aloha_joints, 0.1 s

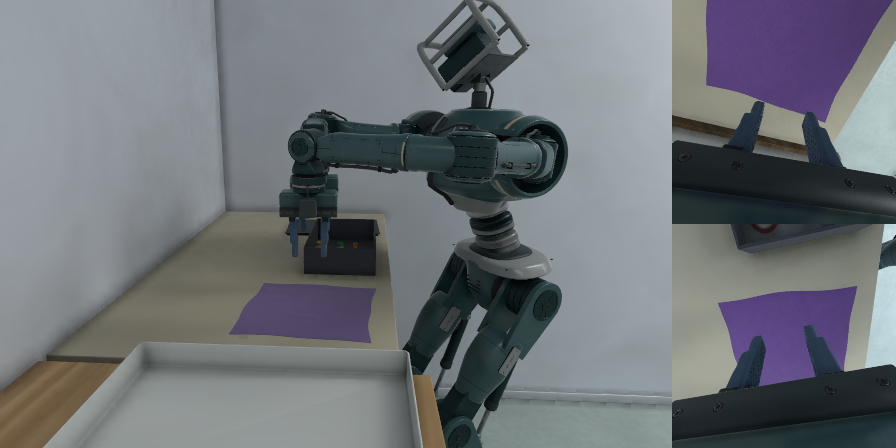R joints 98 14 -93 85 -82 89 3, 467 -6 980, 0 0 -100, -93 37 1, 46. L joints 97 33 -94 80 -84 91 115, 539 177 981, 0 1 -100, -93 37 0, 45. Torso joints 375. Base. Camera 828 1094 1284, -34 -91 -25, -94 35 0
[1.694, 0.576, -1.640, 1.395, -1.473, 1.588, 2.010, 0.41, 1.703, 0.240, -1.626, 1.489, -1.435, 1.558, 0.052, 0.42, 0.375, 0.000, 0.000, 0.000]

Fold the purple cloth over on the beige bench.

[1.694, 0.577, -1.640, 1.396, -1.473, 1.588, 2.010, 0.41, 1.704, 0.241, -1.626, 1.490, -1.435, 1.558, 0.052, 0.42, 0.375, 0.002, 0.029, -0.043]
